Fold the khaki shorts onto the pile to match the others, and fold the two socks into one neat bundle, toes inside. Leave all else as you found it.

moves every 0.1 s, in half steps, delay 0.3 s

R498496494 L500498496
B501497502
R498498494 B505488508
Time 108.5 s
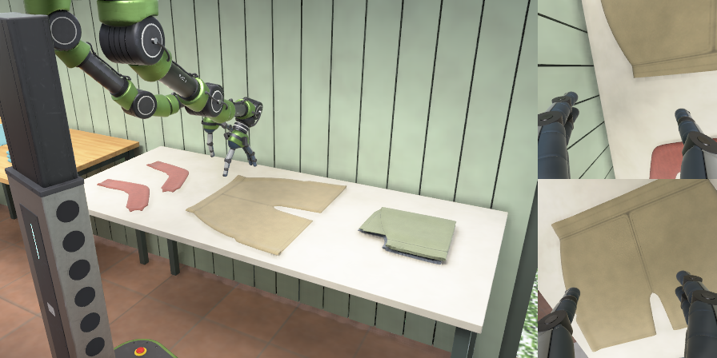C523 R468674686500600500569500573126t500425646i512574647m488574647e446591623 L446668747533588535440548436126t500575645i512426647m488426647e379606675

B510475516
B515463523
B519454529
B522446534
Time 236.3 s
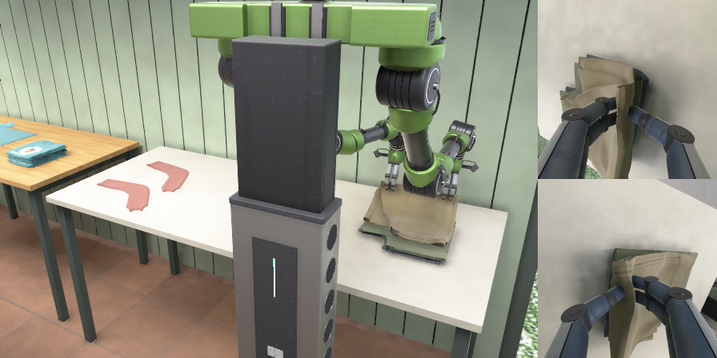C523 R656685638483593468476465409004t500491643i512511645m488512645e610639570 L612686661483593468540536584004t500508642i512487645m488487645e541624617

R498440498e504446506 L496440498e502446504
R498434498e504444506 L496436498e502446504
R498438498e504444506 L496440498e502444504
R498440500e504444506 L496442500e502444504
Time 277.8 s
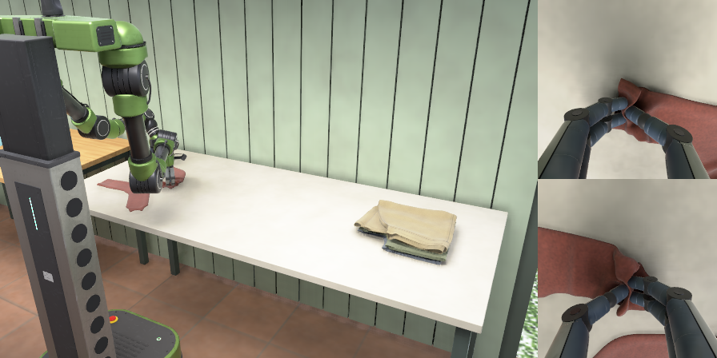C523 R385712739500600500534500406000t500493642i512509643m488509644e389664636 L361712798500600500584500446000t500506641i512492643m488493643e314643728

Rt500517491
L500506496i500514494m500513494
Lt500484491
hold
R500506498i500487494
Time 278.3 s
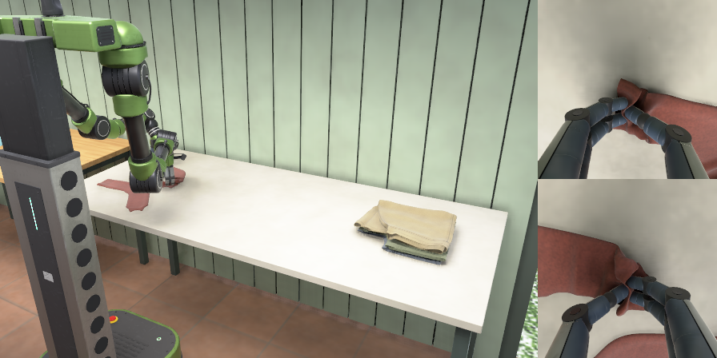C523 R384712739500600500534500406000t500493642i512508644m488509644e389664637 L362712798500600500584500446000t500505641i512492644m488493644e315643728

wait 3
R500502498 L500502496
R500494498e500490500 L500494496e500488500
R500480498e500474500 L500480496e500474500
R500460498m500486494e500458500 L500460496e500458500
R500442496m500486494e500450502 L500442496e500450500
R500436496e500448502 L500434496i500514494e500448500
R500440498i500487495e500448504 L500440496e502448502
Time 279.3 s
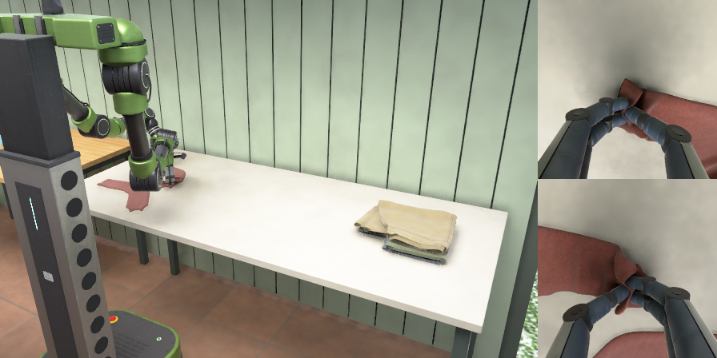C523 R385710739500600500534500406000t500494642i512508643m488508644e389663636 L362710798500600500584500446000t500505641i512493644m488493644e315642728

R500446498e500450504 L500446498e502446504
R500450500m500486494e500450504 L500450498e502446504
R500452498t500517491i500487494e500450502 L500450498e502446504
R500452498m500485494e500450502 L500452498e502446502
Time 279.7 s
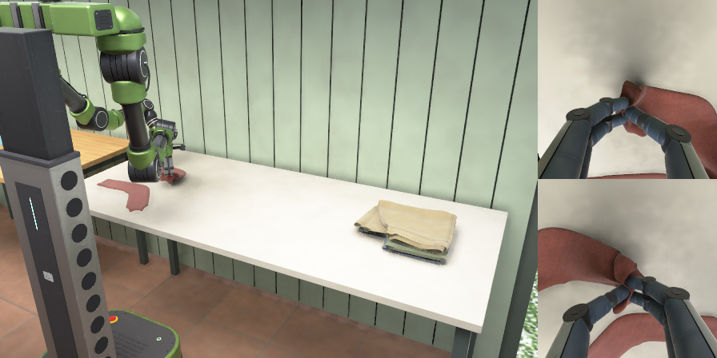C523 R384699739500600500534500406000t500494642i512507644m488508644e389654636 L362699797500600500584500446000t500506641i512493644m488493644e315634728

R500452498e500450502 L500450496e502448502
R500450498i500486494m500485493e500450502 L500450498e502448504
R500452498t500518490e500450502 L500450498e502448504
R500456498e500450502 L500456498e502446504
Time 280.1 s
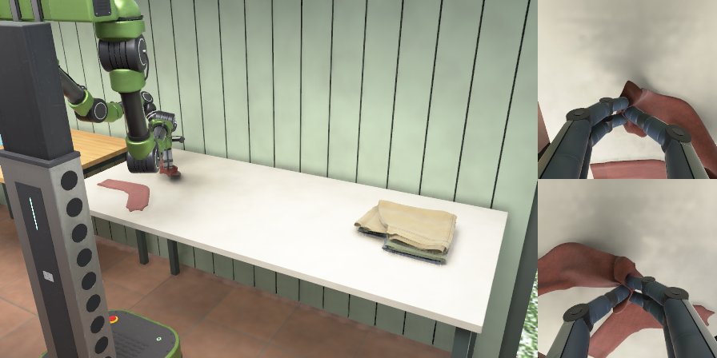C523 R384691739500600500534500406000t500494642i512507644m488508644e389645636 L362691798500600500584500446000t500506641i512493644m488493644e315625728

R500468498m500485493e500454502 L500466498e502450504
R500482498e500470502 Le502466504
hold
hold
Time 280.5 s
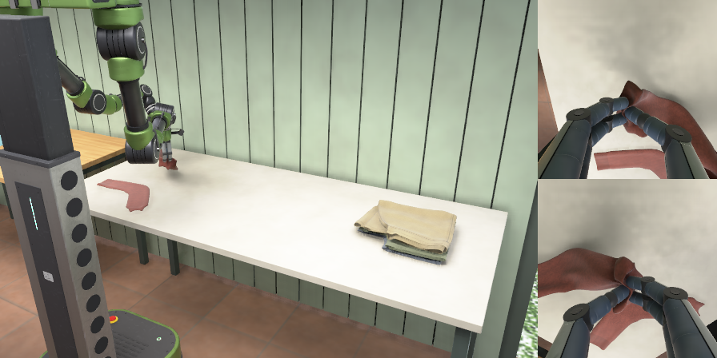C523 R384683739500600500534500406000t500494642i512507644m488508644e389637636 L362683798500600500584500446000t500506641i512493644m488493644e315616728

hold
hold
hold
hold
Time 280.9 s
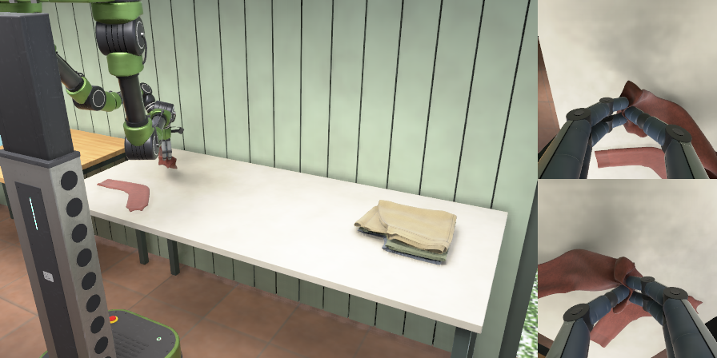C523 R384681739500600500534500406000t500494642i512507644m488508645e389633636 L362681798500600500584500446000t500506641i512493644m488493644e315612728

hold
hold
R500498494500498500500 L495498492
R497498488 L491498487502498500500
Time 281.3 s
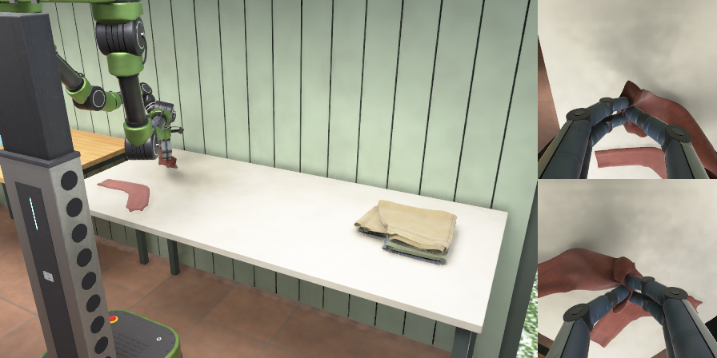C523 R384681739500600500534500406000t500494642i512507644m488508645e389633636 L362681798500600500584500446000t500506641i512493644m488493644e315612728

R495498480502496500500 L485498479502496502500
R490498475502496500500 L482496471
R488498469500494500500 L475496464500494500500
R486500465500494500500 L471498458500494500500
R483500461500492500500 L467500454500492500500
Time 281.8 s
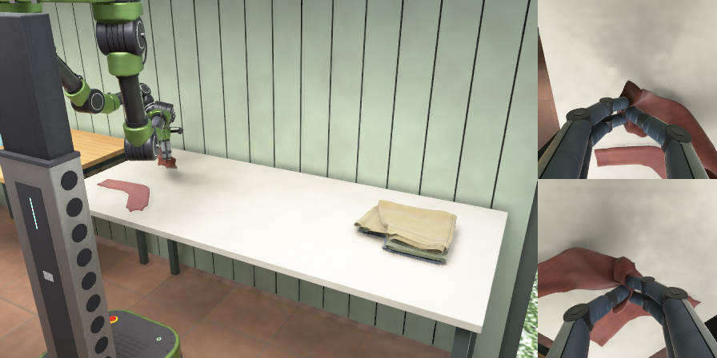C523 R384681737500600500535500406000t500494642i512507644m488508644e389633635 L360681796500600500585500447000t500506641i512493644m488493644e313614725

R481502457500492500500 L467500452500492500500
R481500457500492500500 L465500450500492500500
R481502455500492500500 L466500448498492500500
R483502457500492500500 L466500448500492500500
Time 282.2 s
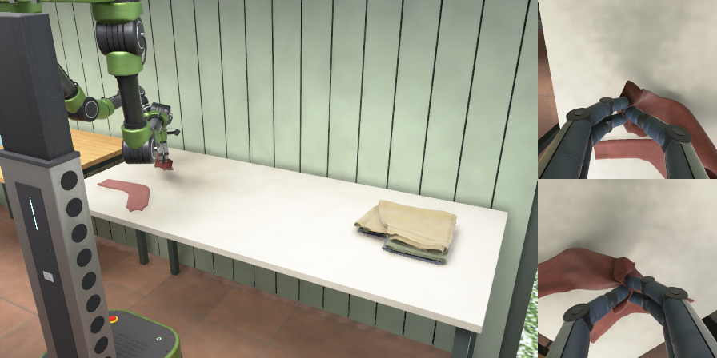C523 R382681732500600500538500408000t500494642i512507644m488508644e389634629 L356681790500600501587500450000t500506641i512493644m488493644e310621717

R485502455500492500500 L466500448500492500500
R483502455500492500500 L464502448500492500500
R483502455500492500500 L464502448498492500500
R481504455500492500500 L466502446500492500500
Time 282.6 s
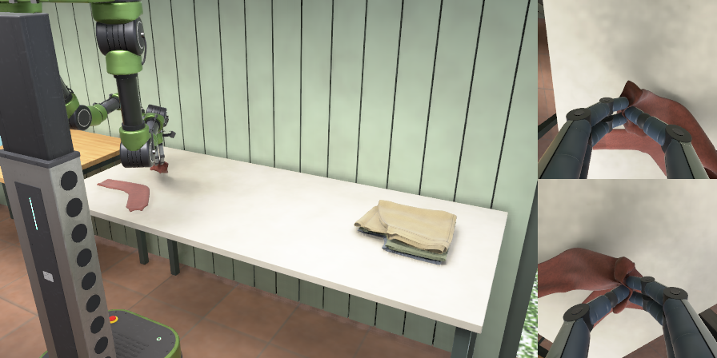C523 R378682724500600500543500410000t500494642i512507644m488508644e389634623 L349681780500600500589500455000t500506641i512493644m488493644e305626707

R481504457500492500500 L466502444500492500500
R479504457500492500500 L466504444500492502500
R481504455500492500500 L466506444500492502500
R483504455498492500500 L464506444500492500500
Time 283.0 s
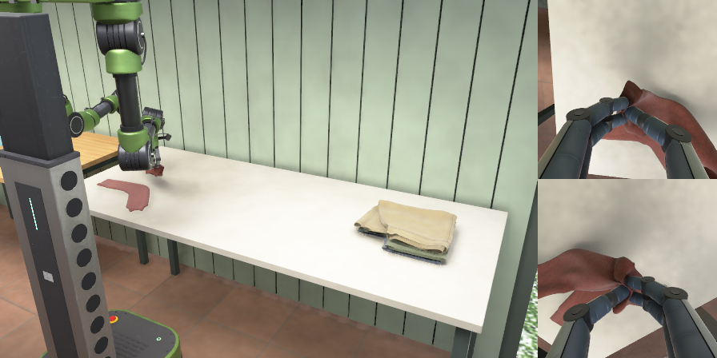C523 R375683716500600500548500412000t500494642i512507644m488508644e389634615 L343682771500600500591500460000t500506641i512493644m488494644e300631697

R483506457498492500500 L462506446500492500500
R483506459500492500500 L464506448500492500500
R483508461500492500500 L469508454500492500500
R486506467 L473508460500492500500
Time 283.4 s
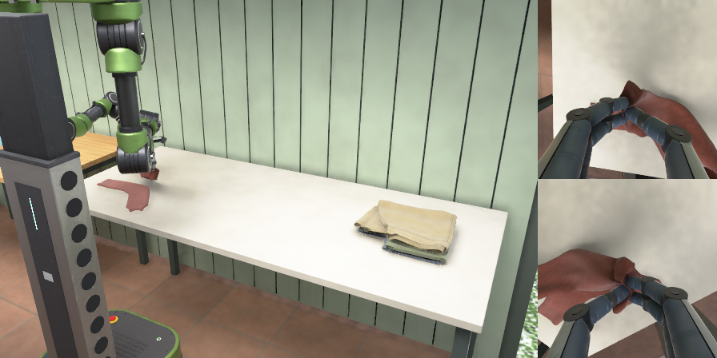C523 R372683709500600500552500415000t500494642i512507644m488508644e390634609 L337683761500600501593500464000t500506641i512493644m488494644e296633686

R486506473500494500500 L478506467
R491504479 L482504473498496500500
R491504485 L487504481
R495502490500498502500 L493502488
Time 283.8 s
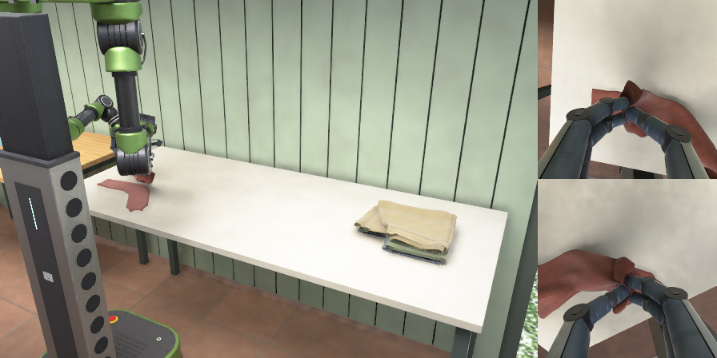C523 R369685703500600500556500417000t500494642i512507644m488508644e391633603 L332685753500600501595500469000t500506641i512493644m488494644e293634676

hold
hold
hold
hold
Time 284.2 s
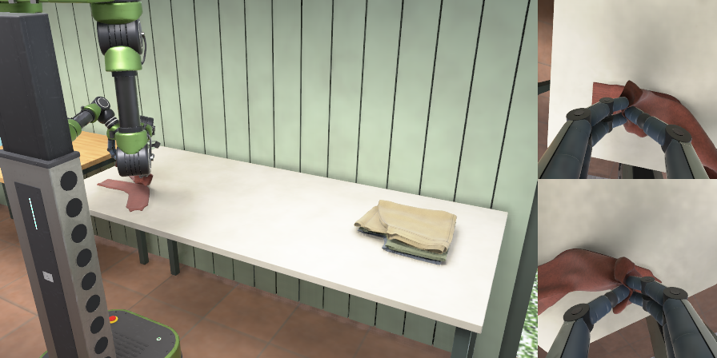C523 R368686700500600500557500418000t500494642i512507644m488507644e392633601 L330685750500600500595500470000t500506641i512493644m488494644e292634672

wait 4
R500504498500500498500 L500502500502500500500
R500510500 L502508504
R498518502 L504518506
R496526502 L506524506
R490532497 L498530498
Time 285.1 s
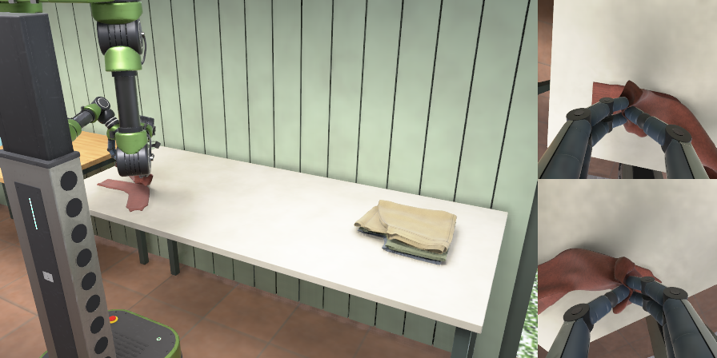C523 R368686700500600500557500418000t500494642i512507644m488508644e392633601 L330685751500600500595500470000t500506641i512493644m488494644e292634672

R485534489 L489532491
R481532481 L481532483
R479530479 L477530480
R477532480 L475532480
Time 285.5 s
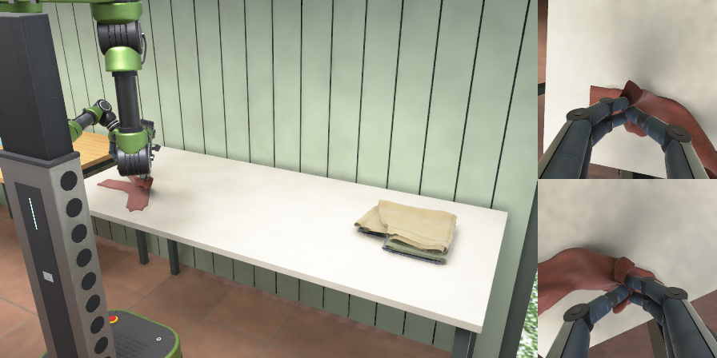C523 R367690701500600500557500418000t500494642i512507644m488508644e392633601 L330690752500600500595500470000t500506641i512493644m488494644e292634673

R479536481 L477534482
R481538483 L477538484
R481536485 L479536483
R481536485 L481538483
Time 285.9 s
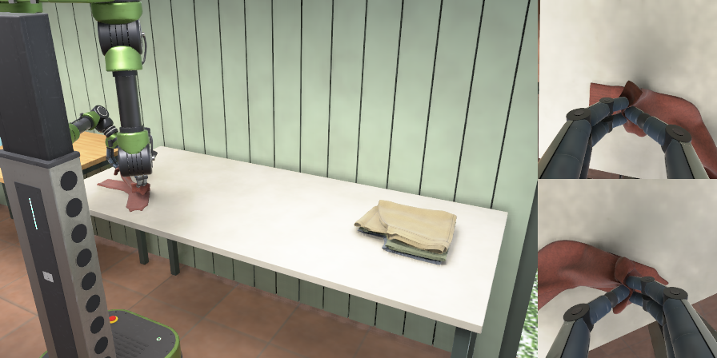C523 R364696698500600500557500418000t500494642i512507644m488507644e394632600 L327695749500600500595500470000t500506641i512493644m488494644e291634670

R481536485 L483536485
R483534485 L485534485
R487530489 L487530487
R491524493 L489524491
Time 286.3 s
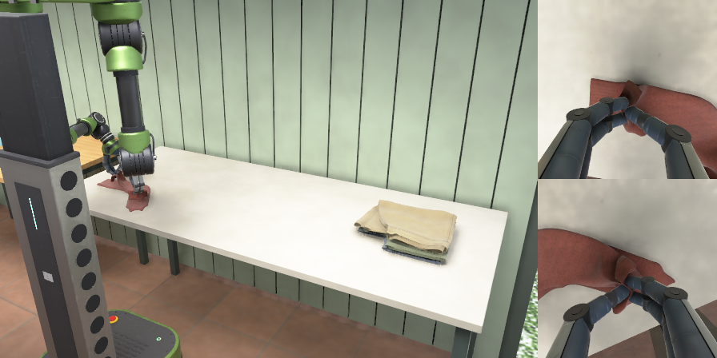C523 R360702696501600500557500418000t500494642i512507644m488507644e395632600 L323702746500600500595500470000t500506641i512493644m488494644e291634667

R494518494 L494518494
hold
hold
hold
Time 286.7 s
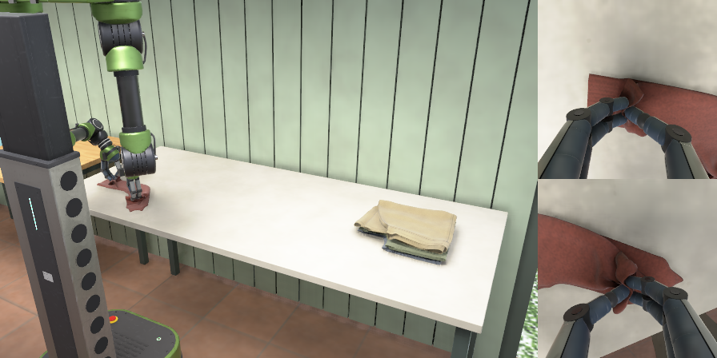C523 R358708694500600500557500418000t500494642i512507644m488507644e396632600 L321708744500600500595500470000t500506641i512493644m488494644e291634666

R500502496t500516492i500488494m500486494 L498500498t500485493i500512495m500512495
R502502496t500513494i500490496m500489496 L496502498t500488494i500510496m500510496
R504504494t500508496i500494497m500493497 L494502500t500493497i500506498m500506498
R505502492t500497501i500503501m500502500 L494502500t500503501i500498500m500497500
R505500490t500488503i500510502m500509502 L492500501t500512503i500490502m500490502
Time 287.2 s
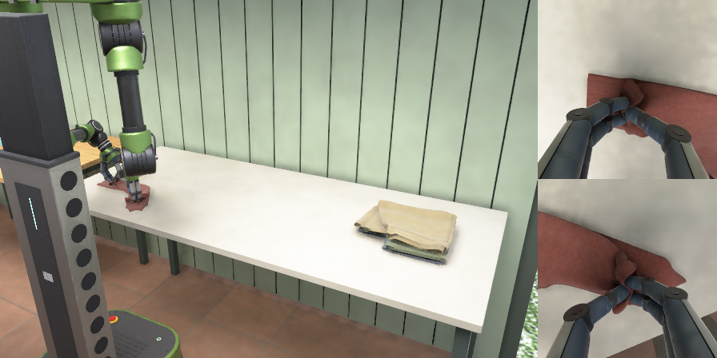C523 R357709693500600500557500418000t500494642i512507644m488508645e396632600 L320709744500600500595500470000t500506642i512493644m488493644e291634666

R505500490t500489503i500509502 L492500501t500512503i500491502
R505500492t500486502i500514501m500512501 L492500503t500514503i500488502m500488502
R505500492t500495501i500510501m500505500 L492500503t500506501i500494501m500494501
R505498492t500490500i500514500m500508500 L490500501t500508500i500492500m500492500
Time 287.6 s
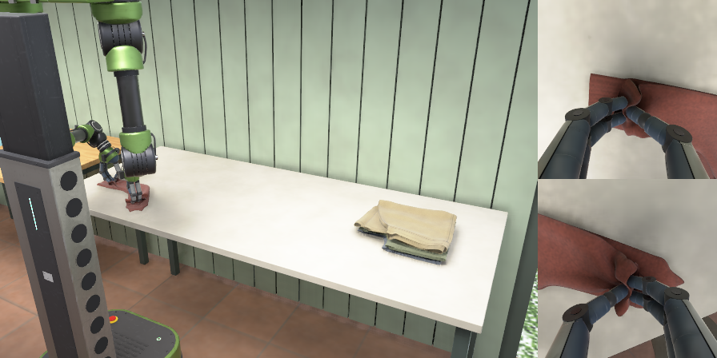C523 R358710693500600500557500418000t500492643i512509645m488509645e396632599 L319710744500600500595500470000t500507642i512491645m488492644e291634666

R505498492t500493500i500511501m500504500 L490498501t500504500i500496500m500496500
R505498490t500489500i500511500m500507500 L490498501t500507500i500493500m500493500
R503500490t500494500i500502500m500505500 L490498501t500504500i500496500m500496500
R503500490t500495500i500501500m500507500 L490498501t500507500i500493500m500493500
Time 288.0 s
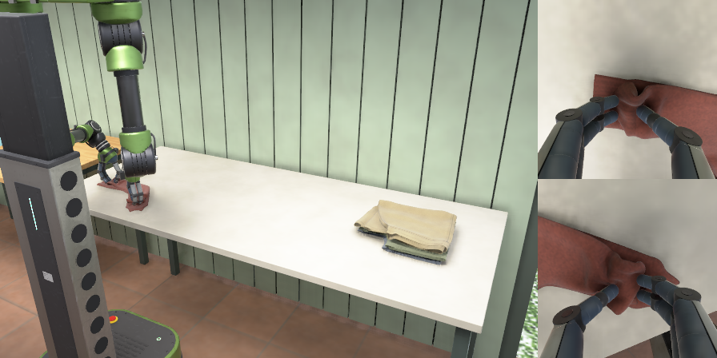C523 R359710691500600500557500418026t500478646i512523646m488520647e396632598 L318710745500600500595500470025t500522645i512479647m488480646e291634666

R503500492t500498500 L492498501
R504498494 L494498502
hold
hold
